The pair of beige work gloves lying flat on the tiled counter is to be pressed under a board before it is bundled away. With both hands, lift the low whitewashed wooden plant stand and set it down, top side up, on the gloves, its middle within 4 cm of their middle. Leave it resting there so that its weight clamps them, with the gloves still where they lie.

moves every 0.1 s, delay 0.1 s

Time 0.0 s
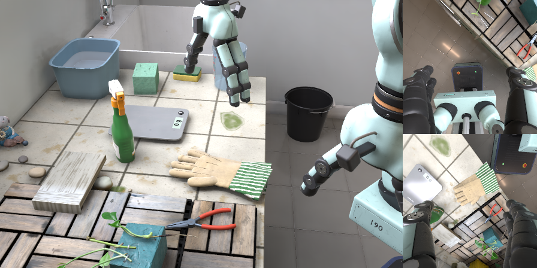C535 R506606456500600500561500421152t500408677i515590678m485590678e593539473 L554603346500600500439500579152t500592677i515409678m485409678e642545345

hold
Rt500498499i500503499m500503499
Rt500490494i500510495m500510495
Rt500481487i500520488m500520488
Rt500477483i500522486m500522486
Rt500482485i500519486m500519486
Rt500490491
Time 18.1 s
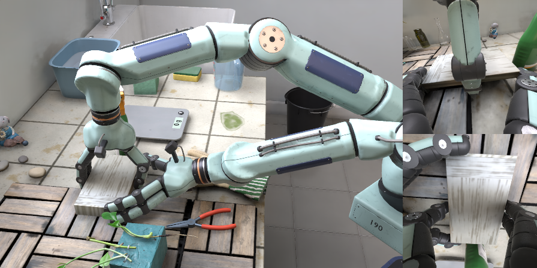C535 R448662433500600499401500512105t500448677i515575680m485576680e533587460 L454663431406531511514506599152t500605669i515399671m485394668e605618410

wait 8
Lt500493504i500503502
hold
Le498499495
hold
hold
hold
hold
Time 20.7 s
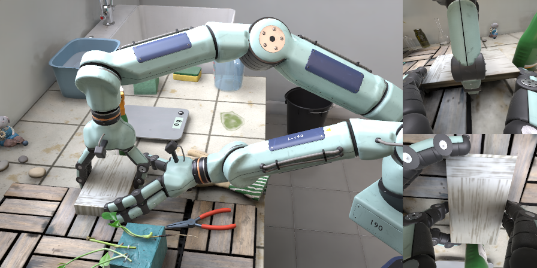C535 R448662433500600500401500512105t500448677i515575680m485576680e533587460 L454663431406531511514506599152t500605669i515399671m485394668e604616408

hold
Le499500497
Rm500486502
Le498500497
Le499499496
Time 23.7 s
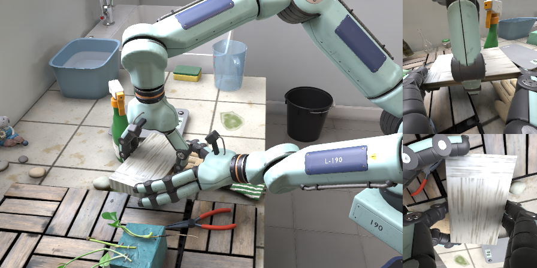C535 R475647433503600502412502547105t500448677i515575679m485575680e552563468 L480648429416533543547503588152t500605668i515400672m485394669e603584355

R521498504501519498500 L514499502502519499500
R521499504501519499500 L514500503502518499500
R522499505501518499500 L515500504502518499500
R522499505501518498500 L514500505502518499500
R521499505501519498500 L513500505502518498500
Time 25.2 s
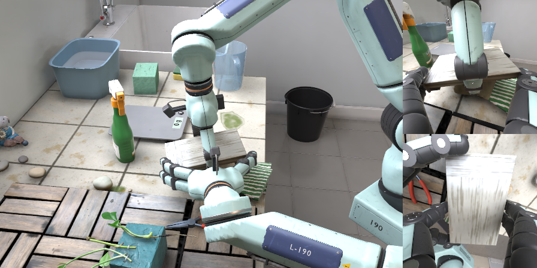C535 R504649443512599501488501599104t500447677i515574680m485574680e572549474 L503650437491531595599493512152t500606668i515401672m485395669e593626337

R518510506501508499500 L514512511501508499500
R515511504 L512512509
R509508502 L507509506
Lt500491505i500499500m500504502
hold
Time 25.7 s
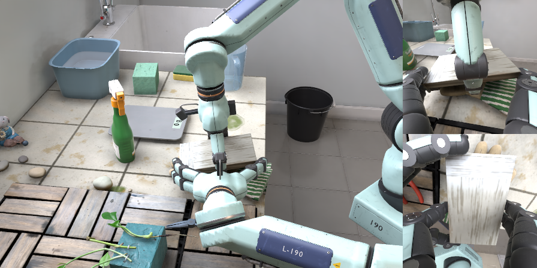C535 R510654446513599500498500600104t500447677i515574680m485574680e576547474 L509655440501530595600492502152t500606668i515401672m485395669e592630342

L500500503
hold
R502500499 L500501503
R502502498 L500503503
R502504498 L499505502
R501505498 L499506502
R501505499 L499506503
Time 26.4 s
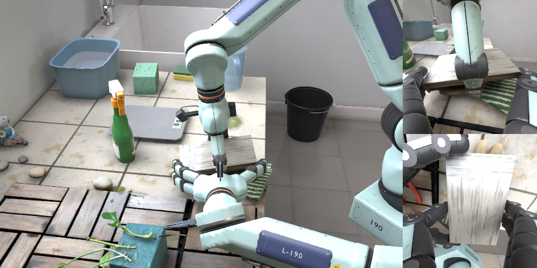C535 R511656446513599500498500600104t500447677i515574680m485574680e576547474 L509657440501530595600492502152t500606668i515400672m485395669e592630342

R501505499 L499506503i500501500
R502504499i500490501 L500505503
R502502498
hold
hold
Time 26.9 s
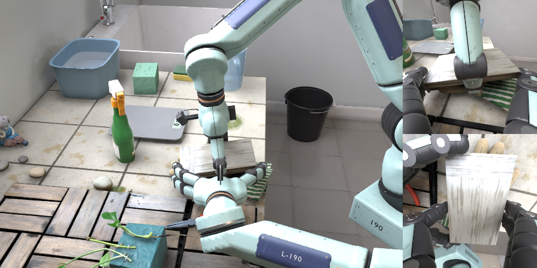C535 R511658446513599500498500600104t500447677i515574679m485574680e575547475 L509659440501530595600492501152t500606668i515400672m485395669e592632342

L499501503
hold
hold
R502500499t500507499i500492501m500489502 L500501502t500493504m500503502
R502500500t500503500i500497501m500496501 Lt500497502m500501501
Rt500500501i500501500m500501500 L499500501t500501500i500499500m500500499
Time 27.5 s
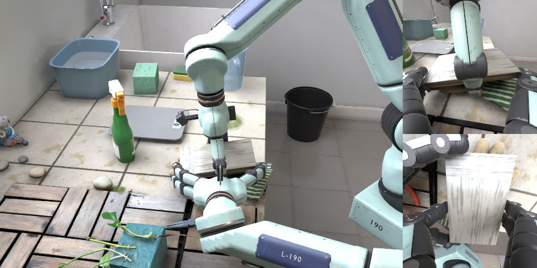C535 R511658447513599500498500600105t500447677i515574679m485574680e575547475 L509659440501530595600492501152t500606668i515400672m485394669e592632342

Rt500500501 Lt500501499i500499499m500500499
R501499501t500499500i500501500m500501500 L500500501i500499499m500499499
R500498501i500501500m500501500 L501500501t500500499i500498498m500498499
R499495501t500497500i500503500m500503500 L501498497t500502498i500496498m500497498
R498490500t500489500i500507500m500507500 L500497493t500507494i500492494m500494495
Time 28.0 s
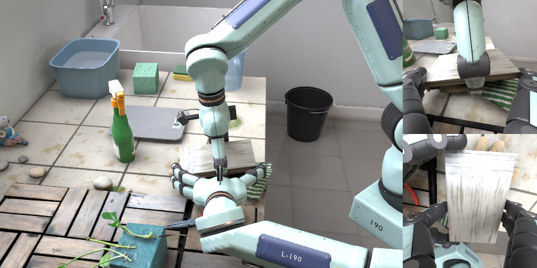C535 R511658447513599500498500600109t500445677i515576679m485576679e575547475 L509659440501530595600492502152t500607667i515398670m485393667e592632342

R497482502t500474500i500511500m500510500 L500494485t500509493i500488493m500490494
R496474504t500474500i500512498m500513497 L500491478t500509492i500487492m500490494
R497467504t500477499i500512496m500513495 L500487472i500490494
R500463502m500509496 L501484471
R502462501i500504498m500504498 L501480472
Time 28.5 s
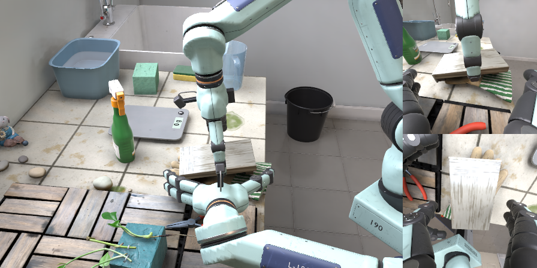C535 R510645448513599500498500600152t500413677i515592677m485593676e579545474 L509655430500530595600492502152t500618657i515383661m485382660e593629336

R502462501t500498499i500500501 L500479474
R502467502t500499500i500498501m500499501 L500481478
R502475502t500499500i500497502m500498502 L500484483
R502483501i500497501m500497502 L500488488
R501488500i500497501m500496502 L500491493
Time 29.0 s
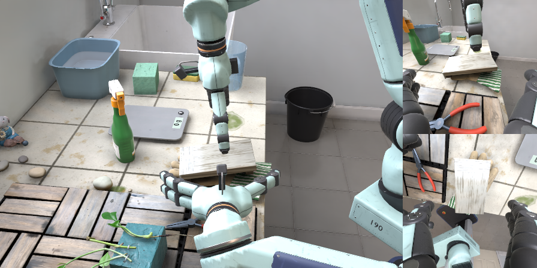C535 R511629449513599500498500600152t500409677i515593677m485594676e585542474 L509645418500530595600492502152t500619657i515383661m485381660e595623330

R500494500i500497501 L500496496
R500498500m500497501
hold
hold
hold
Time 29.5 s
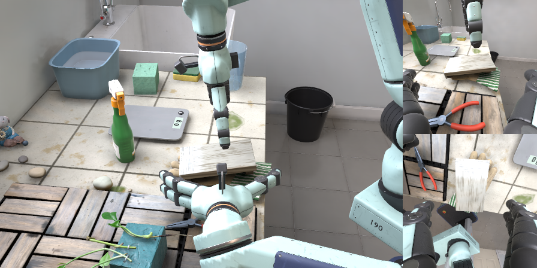C535 R511626449513599500498500600152t500409677i515590678m485590678e586542473 L509643417500530595600492502152t500619657i515383661m485381660e595622330

hold
hold
hold
hold
hold
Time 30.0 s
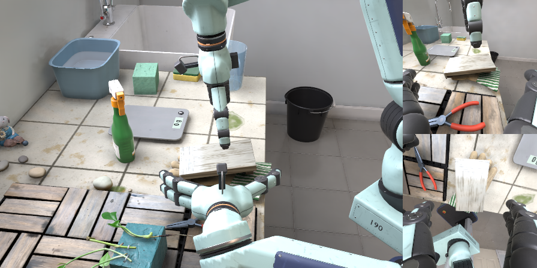C535 R511626449513599501498500600152t500409677i515590678m485590678e585542473 L509644417501530595600492502152t500619657i515383661m485381660e595622330

done
